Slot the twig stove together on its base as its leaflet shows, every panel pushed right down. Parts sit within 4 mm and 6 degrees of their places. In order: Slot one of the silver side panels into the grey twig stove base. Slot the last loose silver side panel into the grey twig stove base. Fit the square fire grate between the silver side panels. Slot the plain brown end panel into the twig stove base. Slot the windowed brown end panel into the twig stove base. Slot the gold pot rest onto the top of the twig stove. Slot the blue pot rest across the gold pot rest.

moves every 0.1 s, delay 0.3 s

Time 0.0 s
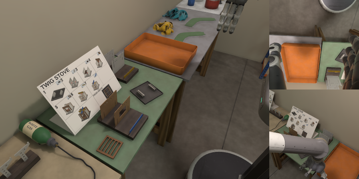C542 R627599496500600500448500414153t500408676i530590678m500590678r470590678e663496410

hold
B504500500
B514500500
B528500500
B540500500
B550500500
B556500500
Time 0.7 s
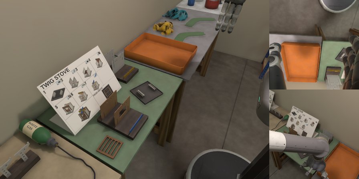C542 R625599497500600500448500414153t500408676i530590678m500590678r470590678e661496411

B558500500
B557500500
B554500500
B546500499
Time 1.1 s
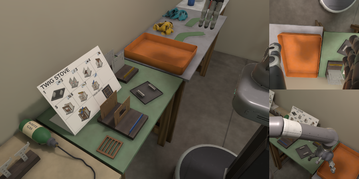C542 R604599509500600500449500414153t500408676i530590678m500590678r470590678e642496422

B534500499
B521500500
hold
hold
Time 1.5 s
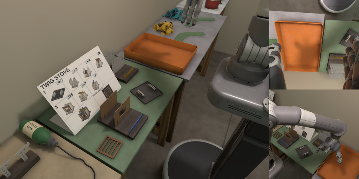C542 R585599521500600500448500414153t500408676i530590678m500590678r470590678e622496434

hold
hold
hold
hold
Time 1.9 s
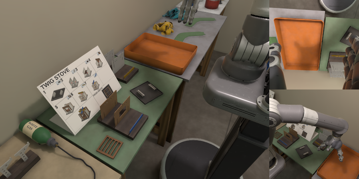C542 R583599523500600500448500414153t500408676i530590678m500590678r470590678e618496437

hold
hold
hold
R497500500500501500500t500505500i500495500m500495500r500495500
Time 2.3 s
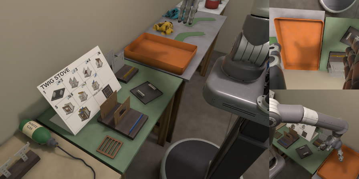C542 R582599523500600500448500414153t500408676i530590678m500590678r470590678e618496437

R493500499500503500500t500512500i500488500m500488500r500488500
R483502499499507500500
R472504498499511501500t500510499i500490499m500490499r500490499
R463507498499515501500t500508499i500490499m500490499r500490499
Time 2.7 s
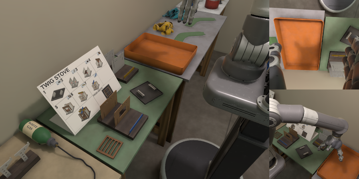C542 R582599523500600500447500415153t500410676i530587679m500587679r470587679e618496437

R458509497499517501500t500507500i500489500m500489500r500489500
R456512497499518501500t500506500i500488500m500488500r500488500
R457516497499518502500t500507500i500487500m500487500r500487500
R457520497500518502500t500507500i500488500m500488500r500488500
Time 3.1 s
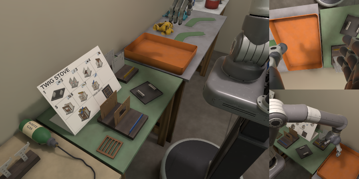C542 R568601522499600498432498427126t500423676i530572678m500572678r470572678e616497442

R457524497500518502500t500508499i500488500m500488500r500488500
R457528496500518502500t500509499i500488500m500488500r500488500
R457530497500518502500t500510499i500488500m500488500r500488500
R457531497500518503500t500510500i500488500m500488500r500488500
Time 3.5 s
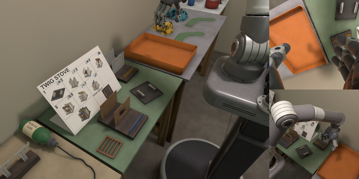C542 R549609520497600498414496449104t500430676i530558678m500558678r470558678e611501451

R458532497500517503500t500511500i500488500m500488500r500488500
R459532497500517502500t500511500i500488500m500488500r500488500
R459533497501517502500t500511500i500488500m500488500r500488500e475519518
R458532497501517503500t500512500i500488500m500488500r500488500
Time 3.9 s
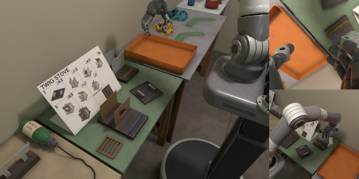C542 R529623519494600498403494475080t500441676i530543678m500543678r470543678e601508462

R458531497501518503500t500512500i500488500m500488500r500488500
R457529497501518503500t500512500i500495500m500495500r500495500
R456526497501518503500t500512500i500495500m500495500r500495500
R457522497502518502500t500512500i500496500m500496500r500496500
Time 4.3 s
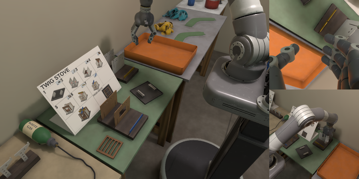C542 R511637517492600499400492502053t500454676i530529678m500529678r470529678e589517470

R457518497502518502500t500512500
R458514497502517503500t500505500i500499500m500499500r500499500
R462510497501516502500t500505499i500496499m500496499r500496499
R471506498501513502500t500503500i500499500m500499500r500499500
